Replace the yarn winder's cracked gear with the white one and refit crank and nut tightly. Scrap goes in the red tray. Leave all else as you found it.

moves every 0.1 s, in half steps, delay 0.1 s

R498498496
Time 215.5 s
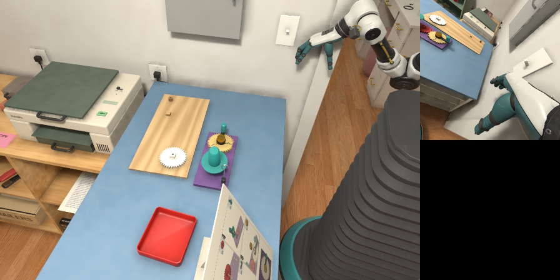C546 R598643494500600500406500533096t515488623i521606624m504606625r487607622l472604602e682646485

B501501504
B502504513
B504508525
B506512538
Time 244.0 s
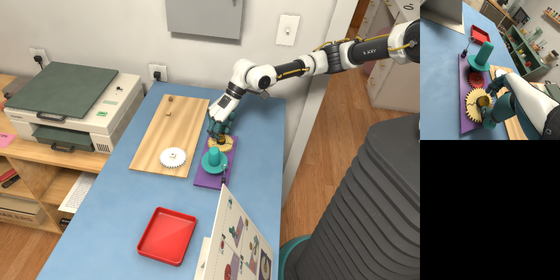C546 R513677435498600498422497437032t516523625i524571626m506570625r490541562l478540556e608626474

R502498497500586500500r500500502l500500502
R501500498503596500500r500500502
R500498497503602500500r500500502l501500501
R500498497503606500500l501500501
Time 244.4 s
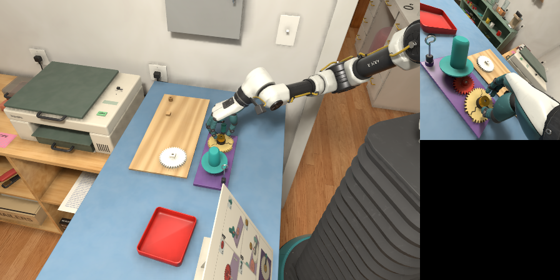C546 R514677434497600499400497494032t515523625i524571626m506570625r490540565l478540558e615638465

R501500496501608498500
R501504496501608498500
R501508496501602498500l500499501
R501514496504584498500
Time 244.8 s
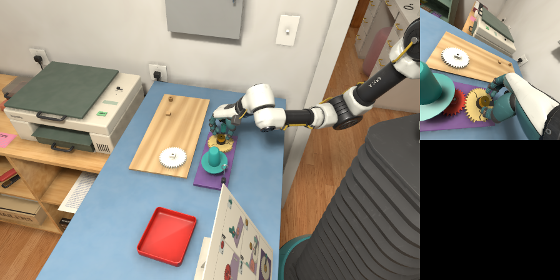C546 R513678434496600500422497563032t515523625i524571626m506570625r490540566l479540559e612653437

R502516497504558498500
R502510497502530497500
hold
hold
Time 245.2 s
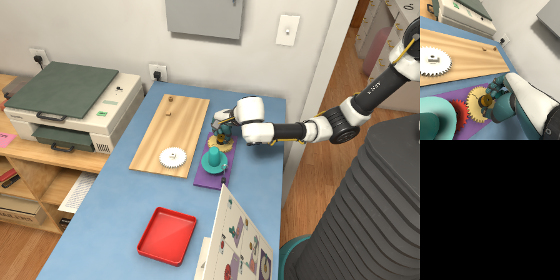C546 R513681434498600503448497586032t515523625i524571626m506570625r490540566l479539560e605654423

hold
hold
R501498498
R501500498
hold
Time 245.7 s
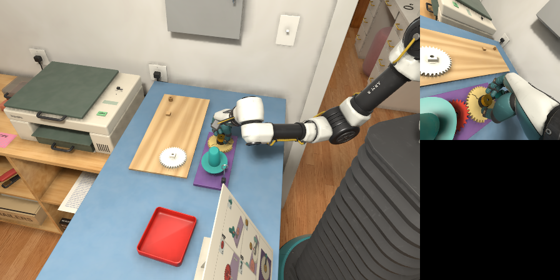C546 R513681434498600503448497586032t515523625i524571626m506570625r490540566l479539560e604654422

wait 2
R501496498500498500500t500506500i500493500m501495500
R501496498500496500500
R501498498500494500500t500506500i500493500m500495500
R501498498500492500500i500498499
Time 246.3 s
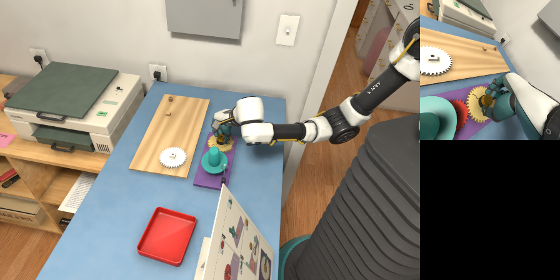C546 R513681434498600503447497585025t515527625i524567626m507567625r490540566l479539560e605654422

R501498498500490500500t500505499i499495499m500498499r500500499
R503496500500484500500t501510497i499493498m500496498r500500497l500501498
R503496500500468500500t501514496i499491498m500494498l501500497
R503496500500448503500t501513496r500500497l501501497
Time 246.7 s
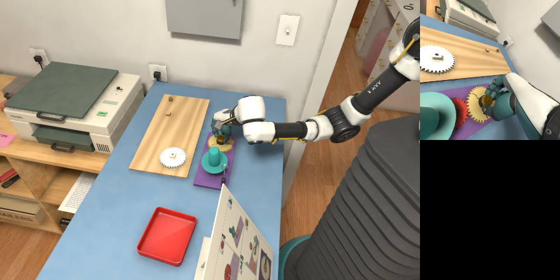C546 R513681434498600503441497581023t515528625i524566626m506566625r490540565l479539559e606654424

R502496501499420502500t500514496i499491497m500494498r500500497l501501497
R502496501500398500500r500500497
R500496500500388500500i498492498r500500497l500500498
R500496500499386502500r500500497l500500498
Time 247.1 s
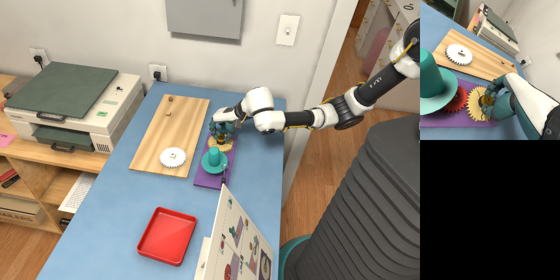C546 R513681434497600501409497542021t515529624i525565626m506565625r490540561l479540555e614652440

R500496500499394502500
R500496500499402502500r500501497l500501498
R498496499500410500500
R498498499498414499500
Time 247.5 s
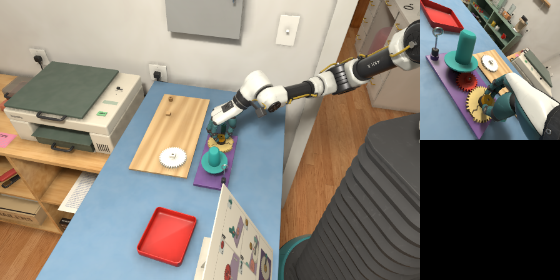C546 R513681434497600499405497470021t515529624i524565626m506565625r490540558l479540553e614637466

R498498499498416499500r499501499l500501499
R498498499498416499500
R498498499500412500500
R498498499500408500500r500502499l500500499
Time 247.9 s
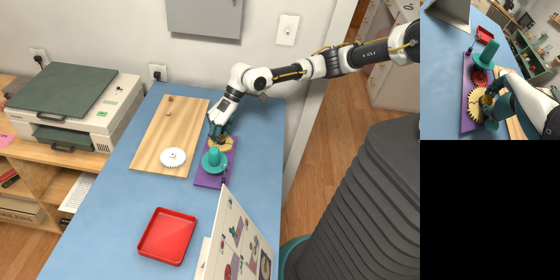C546 R513681434498600498438497422021t515529624i524565626m506565625r490541557l478542552e605628471

R498498499500398500500
R498498499498392499500
R498496496498406499500
R498496496501426498500
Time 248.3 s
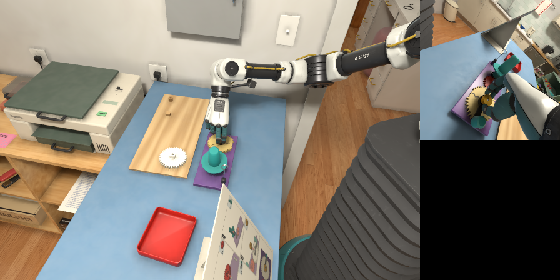C546 R513681435499600497491497400021t516529624i524565626m506565625r490543556l478542551e589631458

R501496496501458498500
Rt498513496i499490497
hold
hold
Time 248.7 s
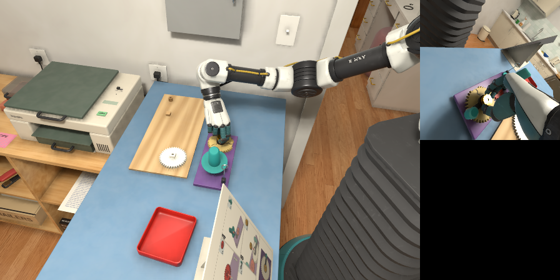C546 R513681434501600496534496406021t516529624i524565626m506565625r490543556l478542551e579630448

R501496498501514498500t499507498i499495499m500497499
R501492498500532500500t501501500i499500500m500499500
R502486501502562501500t501498500i499503500m500502500
R502480501502588501500t501497500i499505500m500504500
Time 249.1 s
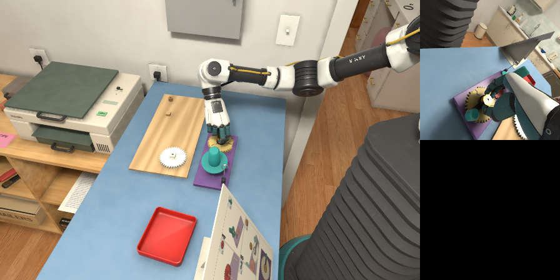C546 R513681434501600496525496403022t515528624i525565626m506565625r490543556l478542551e581630450

R504480501500600500500t500495500i500506500m500506500r500499502l500499501
R507486497497598500500t500496500i500504499m500504500r500498504l500499504
R505492496497592500500t499498500i500501499r500497505l500499503
R505496496499586502500r500499506l501499505
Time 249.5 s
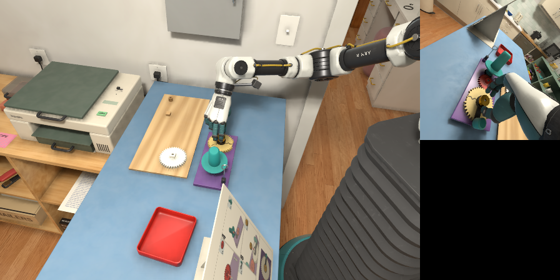C546 R513678435499600497463497407033t516523624i524572626m506570625r490542558l478541552e598628468

R502496497499582502500i500499500l501500503
R501496496500582500500r500501504l500500503
R501498496500584500500r500500502l500500502
R502498497502586501500r500500502
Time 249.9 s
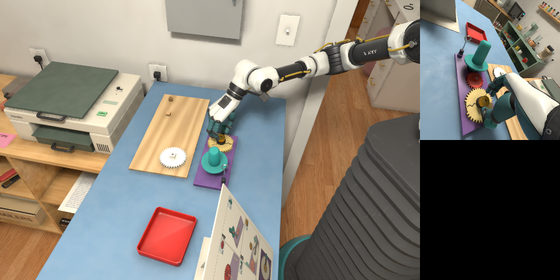C546 R513678434498600498418497443033t515523624i524571625m506570625r490541564l478540557e610627474

R502498497502594501500r500499501
R501500498502602501500r500499501l501500501
R500500497502608501500
R500500497501608498500
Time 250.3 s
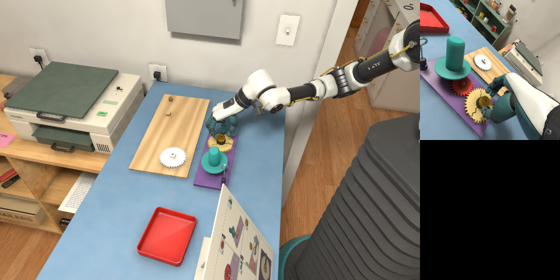C546 R513677434496600499400496504033t515523624i524571625m506570625r490540566l478540558e615643458

R501502496502610497500l500499501
R501508496502602497500
R502516494502584497500
R502516497502558497500
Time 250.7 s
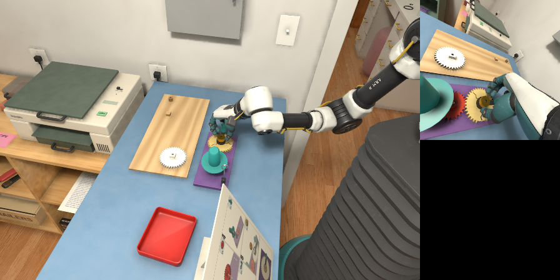C546 R513678434497600501428497570033t515523624i524571625m506570625r490540566l479539559e609654430

R502510497503530500500
hold
hold
hold
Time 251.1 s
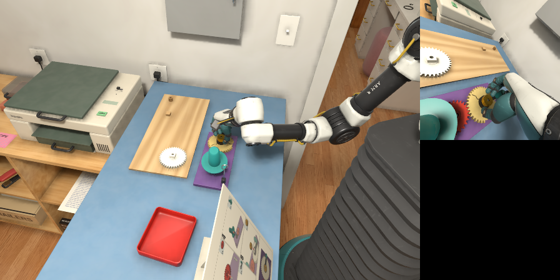C546 R513681434497600503449496586033t515523624i524571625m506570625r490540566l478539560e605654422

R503498500501498498500t500505500i500491500m500491500
R501498498501496498500i500490500m500490500
R501498498500494500500t500505500i500495500m500495500
R502498497498492499500t500504500i499501500m500501500
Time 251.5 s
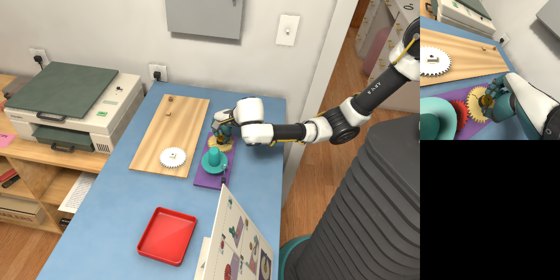C546 R513681434498600504448496585024t515526624i524566626m506565626r490540566l478539560e605654422

R502498497498490499500t500504499i499497499m500497499
R502496497500484500500t500508498i499493498m500494498r500501498l501501498
R501496498500468500500t501511497i499490498m500491497r500500497
R503498500500446500500l501500497
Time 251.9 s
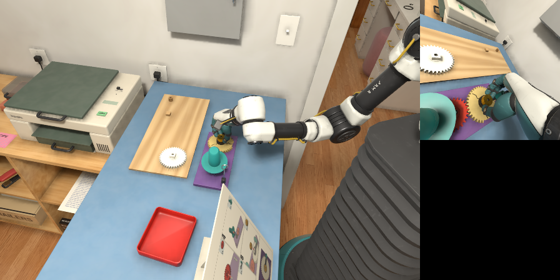C546 R513681434498600503442497582023t515528624i524566626m506565626r490540566l479539559e606655424

R503498500499420502500r500500497l500500498
R503496500499398502500t500511497r500500497l500500498
R503496500500388500500t500512497r500500497l500500498
R501498498500386500500r500500497l501501498
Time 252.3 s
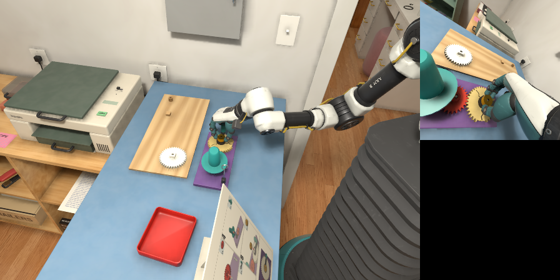C546 R513681434497600501410497543021t516528624i524564626m507564625r490540562l479540556e614652440

R501498498499392502500
R501496498497402500500r500501497l500501498
R500498500498408499500
R500498500500414500500
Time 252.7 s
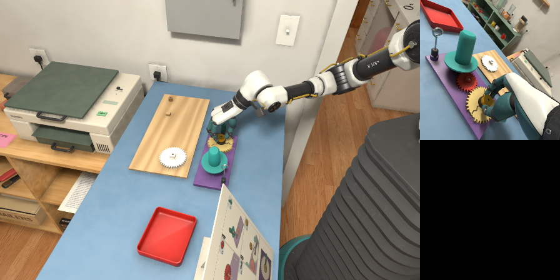C546 R513681434497600499405497470021t515528624i524564626m507564625r490540559l479541554e614637466

R500498500500416500500r500501498l500501498
R500498500498416499500
R499498502498414499500
R499498502500412500500r499502499
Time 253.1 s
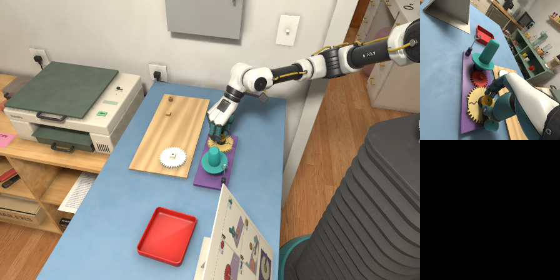C546 R513681434498600498437497422021t515528624i524564626m507564625r490541556l478542551e606628471

R498498499500406500500
R498498499500396500500
R498498499500402500500
R500498497501422498500
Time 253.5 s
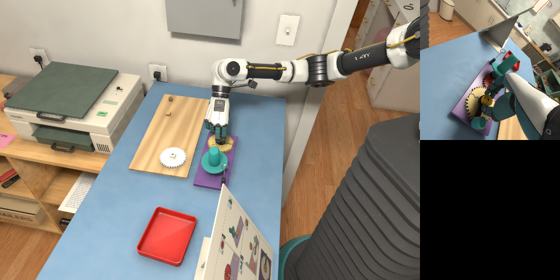C546 R513681434499600496497496400021t516528624i524565626m507564625r490543556l478542551e590631459

R501496498501450498500t498512497m499494498
R501496498501476498500
hold
hold
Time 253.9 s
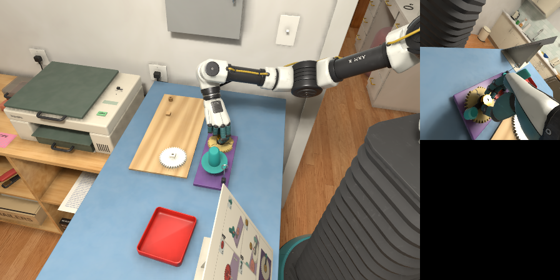C546 R513681434501600496535496407021t517528624i524565626m506563625r490543556l478542551e578630447

R501498498503504500500t497511497m500495498
R501496498503516500500t499505499i499496499m500498499
R500494500501532498500t501500500i500501500m500501500
R502488501500562500500t501498500i500503500m500502500
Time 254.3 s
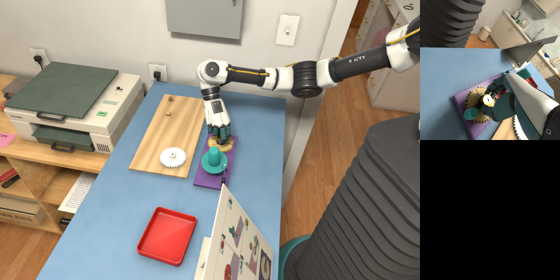C546 R513681434501600497532496405021t516528624i524565626m506564625r490543556l478542551e579630448

R502480501502590501500t501496500i500504500m500504500
R506480502500600500500t500495500i500506500m500506500r500498502l500499502
R507484497497600500500t499497500i499504499r500499504l501498503
R505492496497592500500i499502499r500497505l501498506
